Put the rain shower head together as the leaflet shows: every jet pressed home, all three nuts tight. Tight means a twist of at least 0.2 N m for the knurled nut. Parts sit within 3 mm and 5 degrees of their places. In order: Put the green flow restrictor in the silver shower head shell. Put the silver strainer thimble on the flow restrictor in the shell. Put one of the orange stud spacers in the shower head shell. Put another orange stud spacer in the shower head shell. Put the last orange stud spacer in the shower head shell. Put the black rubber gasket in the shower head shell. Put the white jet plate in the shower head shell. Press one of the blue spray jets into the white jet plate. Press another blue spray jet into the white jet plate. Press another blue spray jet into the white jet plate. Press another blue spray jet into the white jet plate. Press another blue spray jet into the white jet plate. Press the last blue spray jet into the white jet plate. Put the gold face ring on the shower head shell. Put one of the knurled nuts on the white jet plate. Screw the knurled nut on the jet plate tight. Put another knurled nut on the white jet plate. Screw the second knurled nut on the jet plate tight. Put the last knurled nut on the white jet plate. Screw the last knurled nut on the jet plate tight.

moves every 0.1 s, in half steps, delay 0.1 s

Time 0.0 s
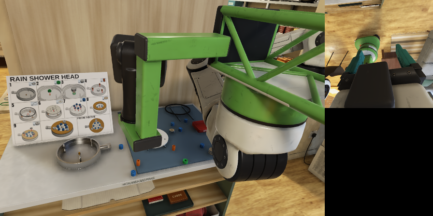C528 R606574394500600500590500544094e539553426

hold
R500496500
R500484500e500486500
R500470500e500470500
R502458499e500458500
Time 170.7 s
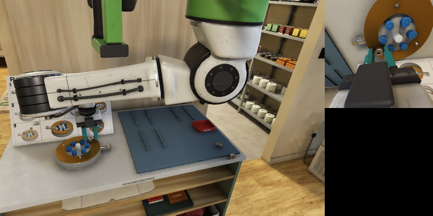C528 R433639435500600500411500455031e439551358

R500490500500434500500
R500496500500408500500e502506496
R502500499500396500500
R500500500500392500500e502506499
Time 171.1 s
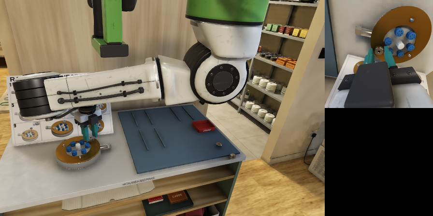C528 R433638435500600500443500418031e439551357

R500500500500392500500
R500498500500394500500
R502500499500394500500
R500500500500392500500e503512497
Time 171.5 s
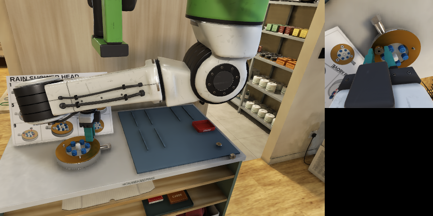C528 R434638435500600501528501404031e440555356

R500500500500392500500
R500498500500392500500
R502500499499392498500e505514496
R500500500500392500500
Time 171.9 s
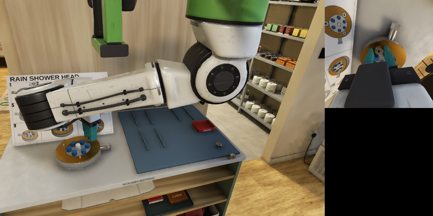C528 R434638435500600500588500453031e440558355

R500498500500394500500
R502500499500394500500e506518495
R500500500500392500500
R500500500500392500500e506516498
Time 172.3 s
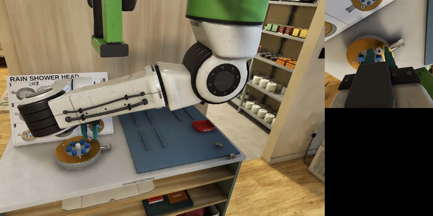C528 R433638435500600500598500520031e441561354

R500500500500392500500
R500498500500392500500
R501500502502394499500e509522498
R500500500500394500500
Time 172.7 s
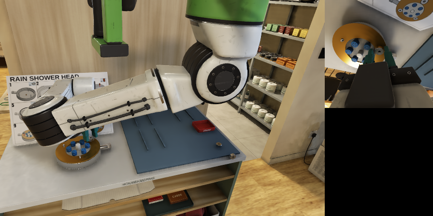C528 R433638435500600500546500589031e444566354

R500500500500392500500
R502500499500392500500e510524496
R502498499500392500500
R500498500500394500500
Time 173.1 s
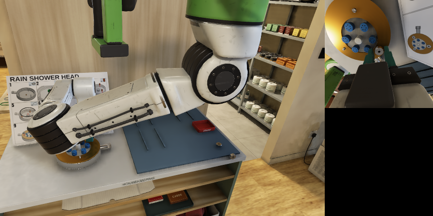C528 R433638435500600500469500595031e446571353

R500500500500394500500e513524499
R500500500500398500500
R500504500500420500500
R502510499500448500500
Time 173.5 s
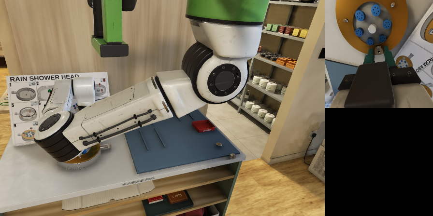C528 R434638435500600500415500553031e449577353

R500506500500476500500
R500502500500492500500
hold
hold
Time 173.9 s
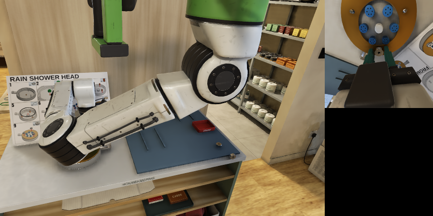C528 R433639435500600500409500542031e450579354

R501498502500502500484
hold
hold
hold
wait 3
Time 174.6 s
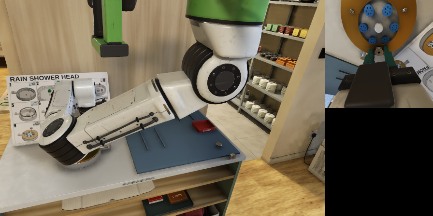C528 R434639435500600500410500543031e450578354

hold
hold
hold
R500500500501506502491
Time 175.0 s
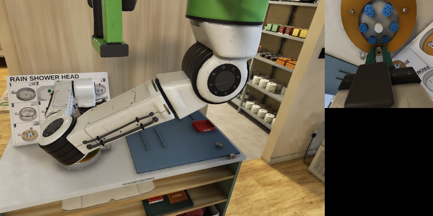C528 R434639435500600500410500543023e450578354

R500500500501542502500e490484498
R500500500500582500500
R500502500500602500500
R500502500500604500500e486470499
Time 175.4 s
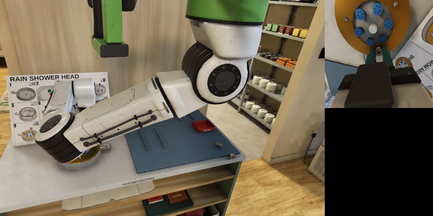C528 R434639435500600500427500568023e448576353

R500502500500604500500
R500502500501606502500
R500502500501606502500e487474501
R500502500500604500500
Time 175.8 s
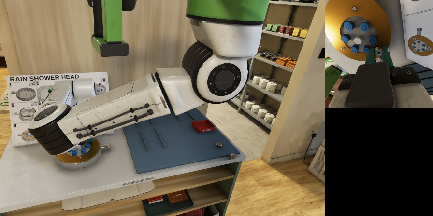C528 R434639435500600500505500600023e445569354

R500502500500604500500
R500502500501606502500e491478502
R500502500501606502500
R500502500500606500500
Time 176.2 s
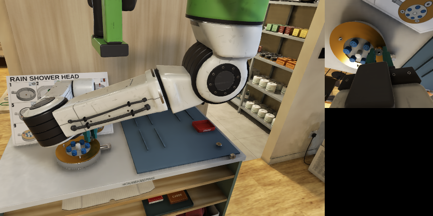C528 R434639435500600500573499568023e443564354

R500502500498606501500e492482507
R500502500500604503500
R500502500501604502500e493478504
R500502500500606500500
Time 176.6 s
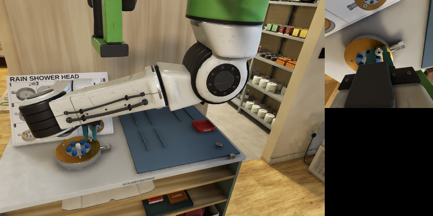C528 R434639435500600500600500498023e441560355

R499502498498606501500
R500502500501604502500e494482502
R500502500501604502500
R500502500500606503500
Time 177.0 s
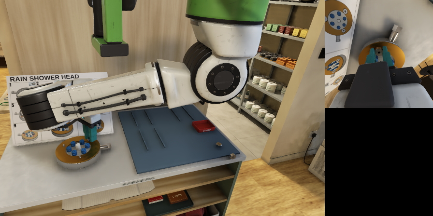C528 R434639435500600500570500429023e440556356

R500502500501606502500
R500502500500606500500e497488503
R500502500500606500500
R500502500501606502500e497488503
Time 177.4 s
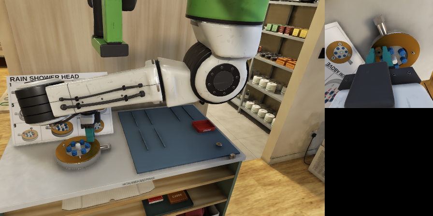C528 R434639435500600500510500400023e439554357

R500502500501604502500
R500502500500604500500e497488505
R500502500500606500500
R500502500500598500500
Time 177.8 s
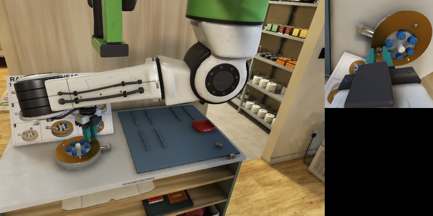C528 R434639435500600500430500428023e439551358

R500502500500562500500
R500502500500524500500
hold
hold
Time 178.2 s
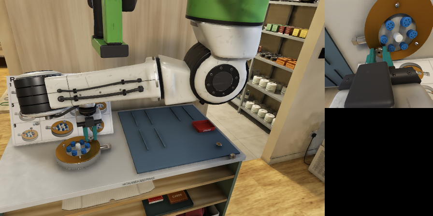C528 R434639435500600500409500459023e439551358

R500502500500500500515
R500502500500500500508
hold
hold
R500498500501496502500
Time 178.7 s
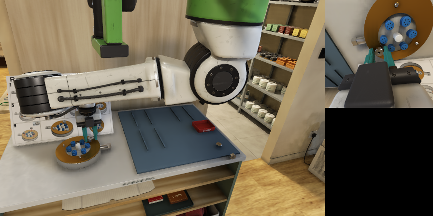C528 R434640435501600500409501460036e439551358

R499492498501482502500e499492498
R500486500500464500500e499490498
R500490500500436500500e499494498
R500496500500408500500
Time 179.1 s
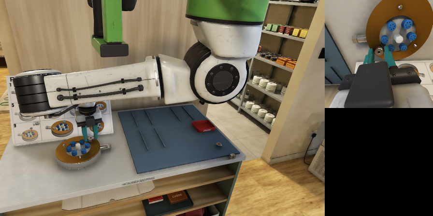C528 R433638435500600500418500443031e438550358

R502498499500396500500
R500498500500392500500e503512497
R500500500500392500500
R500500500500392500500e503510497
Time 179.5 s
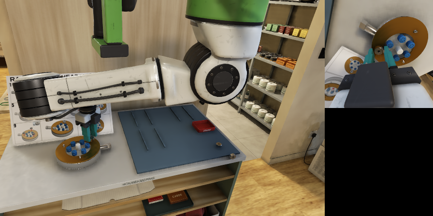C528 R433638435500600500470500405031e439552357

R502500499500394500500
R500500500500394500500e503512497
R501500502502392499500
R500500500500392500500e503512497
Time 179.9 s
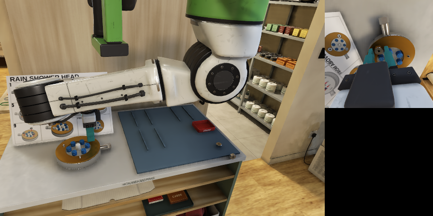C528 R434638435500600500547500411031e440554356

R500500500500392500500
R500500500500392500500
R502500499500392500500e505516496
R500498500500394500500
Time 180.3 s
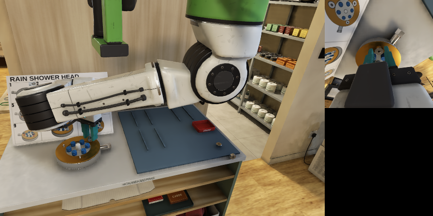C528 R433638435500600500596500471031e441558355

R500498500500394500500e505514496
R500500500500392500500
R502500499500392500500e507518496
R502500499502392499500
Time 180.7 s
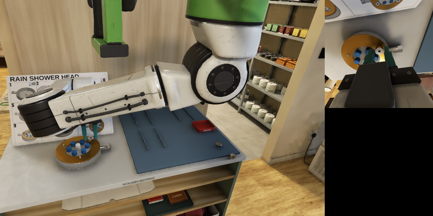C528 R433638435500600500583500556031e442563354

R500498500502394499500e507520496
R501500502500394500500
R500500500500392500500
R500500500500392500500e509520498
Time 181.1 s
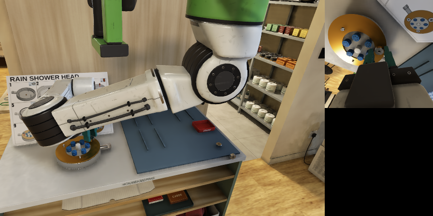C528 R434638435500600500518500598031e444568353

R500500500500392500500
R500498500500394500500
R502500499500394500500e513526497
R502500499500398500500
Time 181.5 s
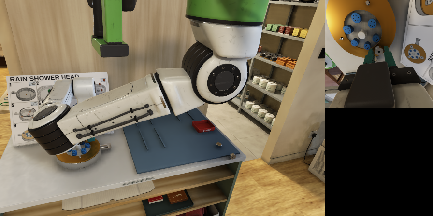C528 R433638435500600500451500587031e446571353

R500504500500420500500
R500510500500448500500
R500508500500476500500
R500502500500492500500
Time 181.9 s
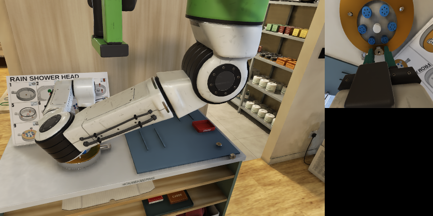C528 R434639435500600500410500544031e449577353

hold
hold
R501500502500502500484
hold
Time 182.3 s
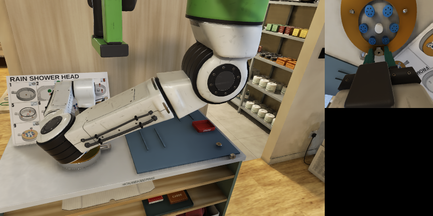C528 R433639435500600500410500543031e449577354

hold
hold
hold
R499498498
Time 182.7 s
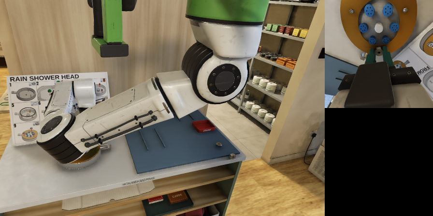C528 R434639435500600500410500543024e449577354

R499498498500506500500e496492498
R499498498500542500500e490482498
R500500500500582500500
R500500500500602500500e486472499
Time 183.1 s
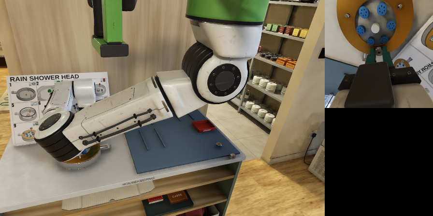C528 R434639435500600500426500568023e447574354

R500500500500606500500
R499502498500606500500
R499502498500604500500e487474501
R499502498501604502500
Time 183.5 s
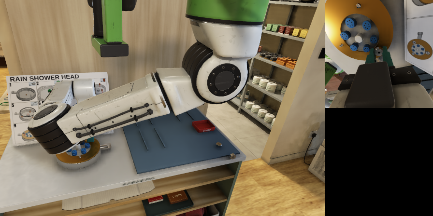C528 R434639435500600500495500600023e445569354

R500502500501606502500
R500502500500606500500e490474504
R500502500500604500500
R500502500500604500500
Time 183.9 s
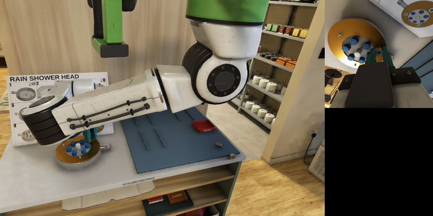C528 R434639435500600500558500581023e443565354

R500502500501606502500e493480504
R500502500501606502500
R500502500500606500500
R500502500498606501500e494482505
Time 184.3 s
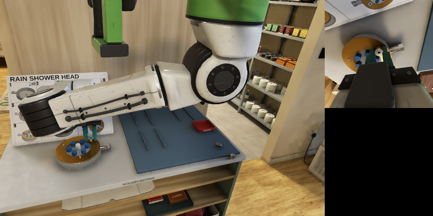C528 R434640435500600500600500508023e441560355

R500502500500606503500
R500502500501604502500
R500502500500604500500e495482504
R500502500500606500500
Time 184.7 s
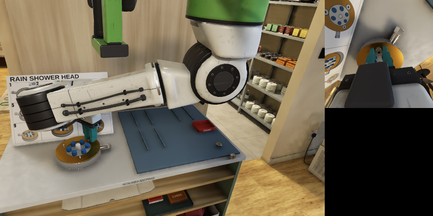C528 R434640435500600500577500436023e440557356

R500502500501606502500
R500502500501606502500e495484504
R500502500501606502500
R500502500500606503500
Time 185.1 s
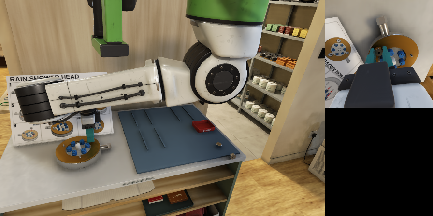C528 R434640435500600500510500400023e439553357

R500502500501604502500
R500502500500604500500e497486505
R500502500500606500500
R500502500500606500500
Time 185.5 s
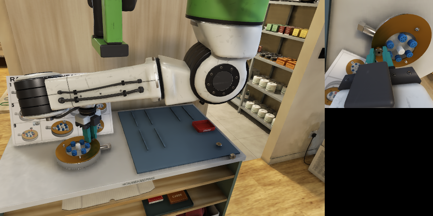C528 R434640435500600500437500422023e439551358

R500502500500598500500
R500502500500562500500e498492504
R500502500500524500500
hold
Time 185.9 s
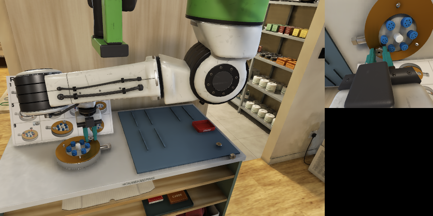C528 R434640435500600500409500459023e438550358

hold
R500502500500500500514
R500502500500500500508
hold
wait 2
